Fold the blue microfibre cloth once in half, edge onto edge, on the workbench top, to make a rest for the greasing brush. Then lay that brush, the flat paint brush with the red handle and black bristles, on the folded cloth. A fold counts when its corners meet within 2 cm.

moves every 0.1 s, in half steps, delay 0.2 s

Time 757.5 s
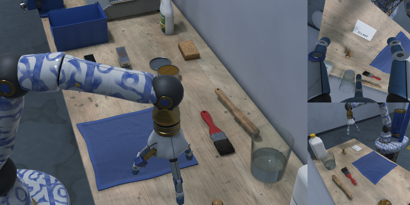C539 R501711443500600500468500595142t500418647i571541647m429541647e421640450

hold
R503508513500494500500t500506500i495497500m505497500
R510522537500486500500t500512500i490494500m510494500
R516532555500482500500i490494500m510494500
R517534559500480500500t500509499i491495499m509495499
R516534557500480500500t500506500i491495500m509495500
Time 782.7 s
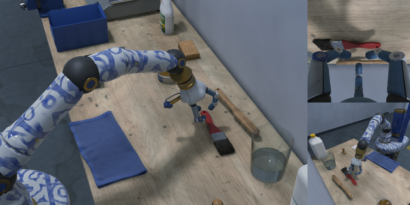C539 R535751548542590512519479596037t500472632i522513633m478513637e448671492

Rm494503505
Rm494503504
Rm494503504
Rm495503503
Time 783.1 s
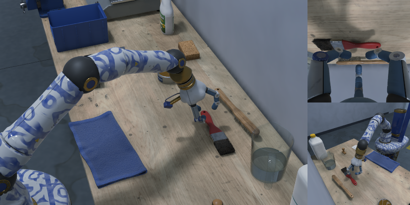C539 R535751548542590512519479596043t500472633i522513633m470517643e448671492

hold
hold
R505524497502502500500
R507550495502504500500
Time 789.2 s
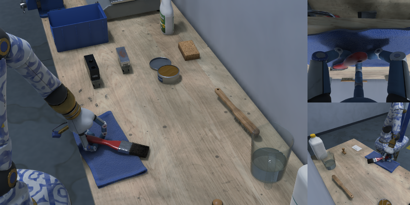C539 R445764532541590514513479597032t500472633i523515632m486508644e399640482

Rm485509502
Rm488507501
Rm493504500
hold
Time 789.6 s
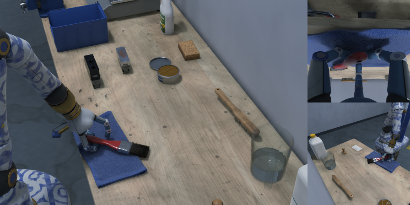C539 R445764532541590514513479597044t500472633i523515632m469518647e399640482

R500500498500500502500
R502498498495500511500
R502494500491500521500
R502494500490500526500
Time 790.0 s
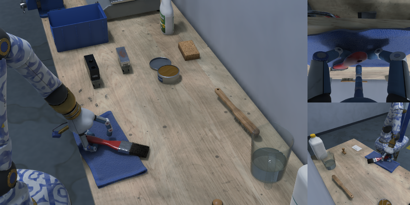C539 R445764532537592513514481597047t500472633i523515632m466520647e401640482

R502494500491500529500
R502494502491500529500
R502494502491500529500
R500496500489500528500
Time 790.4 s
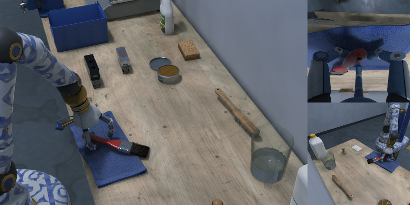C539 R445762532518598506517491598047t500472633i523515632m466520647e409641480

R500496500490500526500
R502496500496500518500
hold
hold
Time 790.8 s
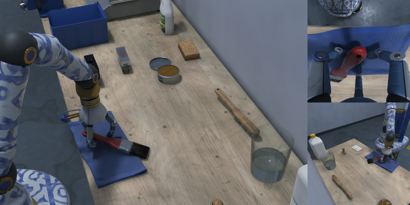C539 R444761532500600500518500598047t500472633i523515632m466520647e416643480

hold
Rt500491502i492494503m506496500
R500500500t500467508i494495504
Rt500464507i496496504
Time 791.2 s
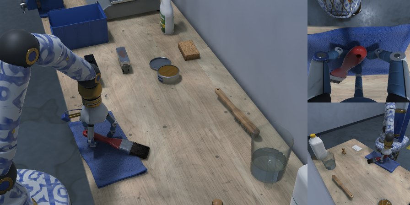C539 R444761532500600500518500598046t500471634i522514633m467519647e416643480

Rt500471505i501500505
Rt500495503i504502505m501500500
Rt500506503i504503505
Rt500506503i505503505
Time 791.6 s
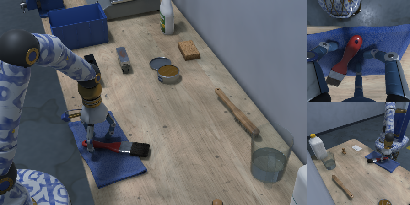C539 R444762532500600500518500598064t500436642i520511639m472516647e416643480

Rt500500503i505503505
Rt500496502i505503504
hold
hold
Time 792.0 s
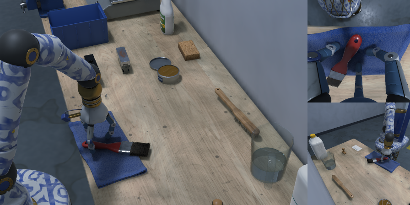C539 R444762532500600500518500598067t500439646i526515646m472516647e416643480

R522496493
R548490488
R563490486
R566492482
R568498483
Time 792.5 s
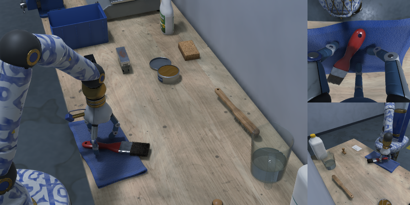C539 R451760530500600500518500598068t500438646i527516646m472516647e420644479

R563506484498498500500
R550512489
R535514492500500498500
R517510496
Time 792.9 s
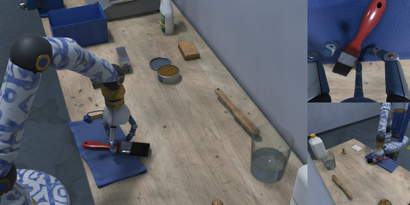C539 R465761527499600500517501599068t500438646i527516646m472516647e426647479

hold
hold
hold
Rt500515500i491495500m508495500
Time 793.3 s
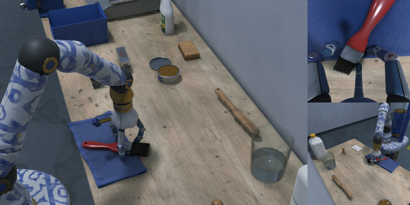C539 R469762526500600500517500599068t500438646i527516646m472516647e428648480

Rt500524500i491495502m509495502
Rt500522500i491495502m509495502
Rt500516500i491495502m509494502
Rt500522498i492493501m508492501
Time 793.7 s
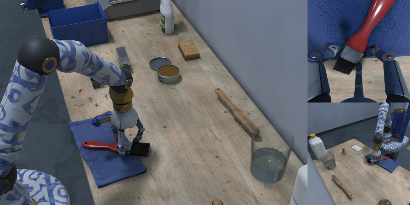C539 R469762526500600500517500599051t500452647i522513648m477515648e428648480

Rt500528496i492491501m508489500
Rt500531493i490487498m510486497
Rt500533490
Rt500534488i491484496
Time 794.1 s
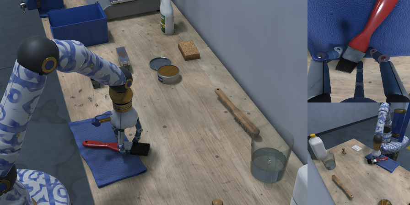C539 R468762526500600500517500599050t500458648i521517653m477518653e427648479

Ri492484496
hold
hold
R500492500
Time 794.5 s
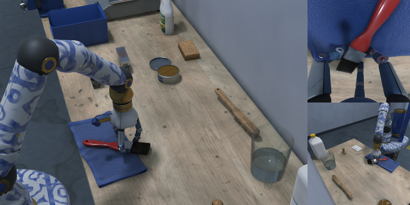C539 R468762526500600500517500599050t500460647i521519653m477520653e427648479

R500480500
R500472500
R500470500
R500480500
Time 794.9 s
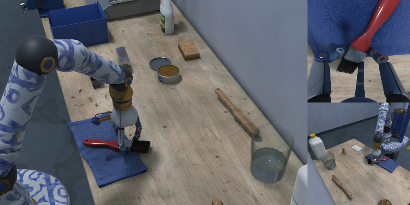C539 R468759526500600500517500599050t500462647i521520654m477521653e426646478

hold
hold
hold
R493496496500516500500
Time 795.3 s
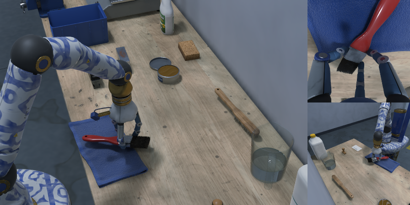C539 R469756526500600500517500599050t500462647i521520654m477522653e425646477

R488494491500532500500
R484492488500538500500
R484492490500538500500
R484494490500538500500
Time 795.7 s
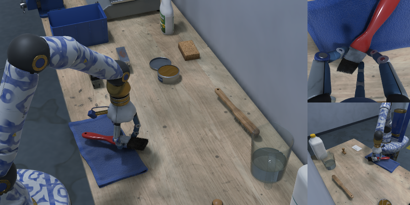C539 R466755524500600500536500593050t500462647i521520654m477522653e422644477

R484494490500536502500
R482496488500536502500
R482498488500538500500
R482502490500538500500
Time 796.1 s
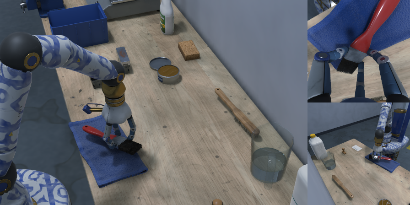C539 R463754522500600500561500579050t500462647i521520654m477522653e418642475

R484502490500536500500
R484504488500536500500
R484506490500536500500
R484512490498534500500
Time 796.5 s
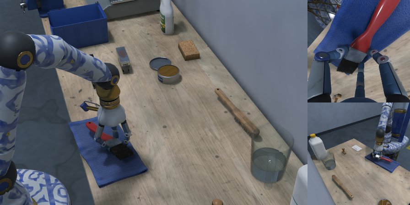C539 R459755520500600500581500559050t500462647i521520654m477522653e415641474

R486520491500528500500
R489528493500516500500
R497530497
R500520500
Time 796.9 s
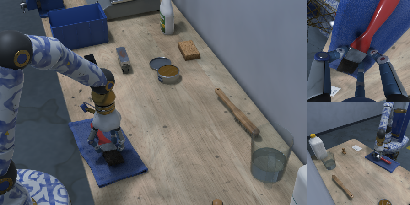C539 R456759518500600500591500541050t500462647i521520654m477522653e415641476

R500506500
hold
hold
R506502501
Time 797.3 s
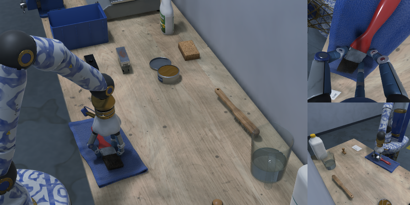C539 R456761518500600500591500541050t500462647i521520654m477522653e416642477

R514502503
R521502507
R521502507
R514502503
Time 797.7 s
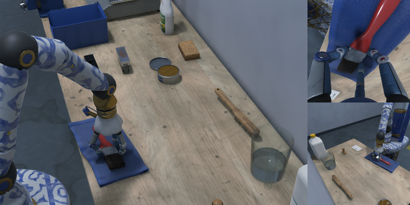C539 R458762519500600500591500541050t500462647i521520654m477522653e417643477

R506502501
hold
hold
Rt500489500i507503501m493503501
Rt500473498i514504499m486505499
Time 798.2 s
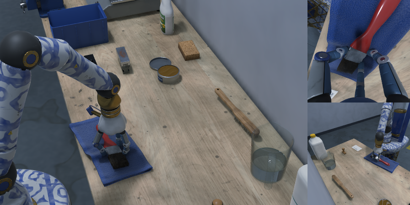C539 R460762519500600500591500541050t500462647i521520654m477522653e418643478

Rt500471498i512500498m488500498
R500502500t500477497i512501498m489501498
Rt500501500i511502497m489502497
Rt500511501i510504496m490503496
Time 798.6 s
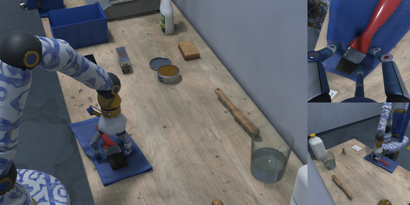C539 R460762519500600500591500541080t500434645i531521652m466523652e418643478

Rt500514501i509504496m491504496
Ri510505497m492503497
hold
Ri505502499m497501499
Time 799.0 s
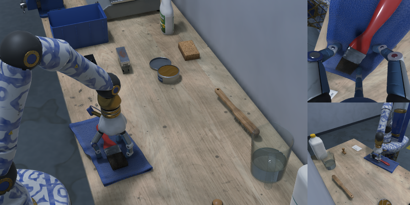C539 R460762519500600500591500541086t500446646i542525648m456526648e418643478

hold
hold
R500474500
R500448502
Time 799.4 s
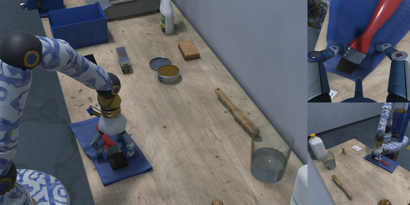C539 R460762519500600500591500541091t500447646i547527647m453527647e419643478

R493436503500496500500
R488436506500490502500
R490448508500478502500
R490464508500468500500
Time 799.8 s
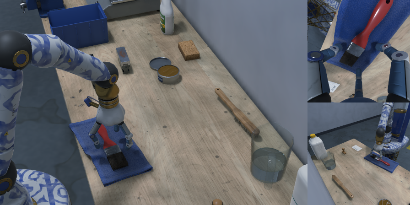C539 R459749520500600500590500544091t500447646i547527647m453527647e412640473

R488474508500464500500
R486474507500462500500
R486474509500462500500
R486476509500464502500
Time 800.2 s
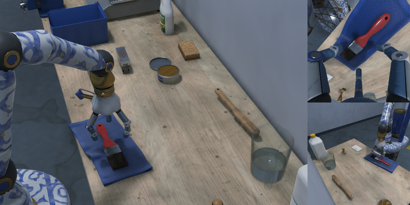C539 R456742521500600500575500567091t500447646i547527647m453527647e409638470

R486476509500464502500
R486476509500462500500
R484476509500462500500
R483476511500464500500
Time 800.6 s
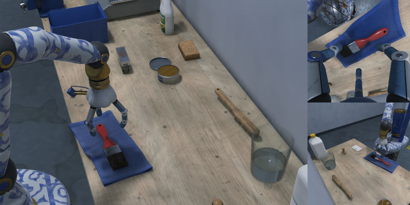C539 R453737523500600500552500585091t500447646i547527647m453527647e406637468

R484476509500464502500
R486478507500466502500
R493486505500480500500
R497496503
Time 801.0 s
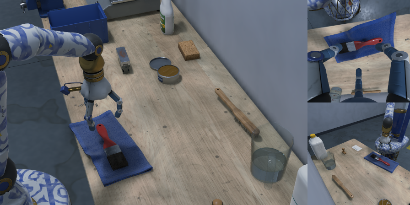C539 R449732525500600500527500596091t500447646i547527647m453527647e404637467

hold
R500500500500500500500
hold
hold
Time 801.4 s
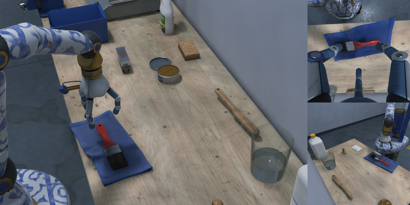C539 R449731526500600500524500597091t500447646i547527647m453527647e404637467

hold
hold
hold
hold
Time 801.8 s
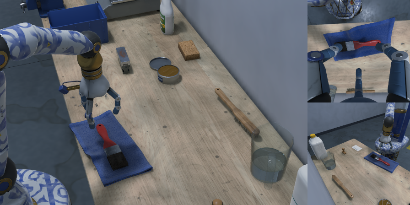C539 R449731526500600500524500597091t500447646i547527647m453527647e404637467

hold
hold
hold
hold
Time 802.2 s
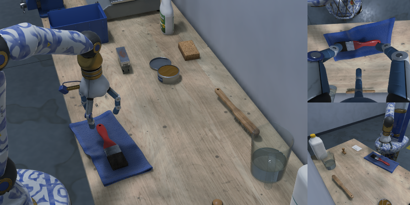C539 R449731526500600500524500597091t500447646i547527647m453527647e404637467

done
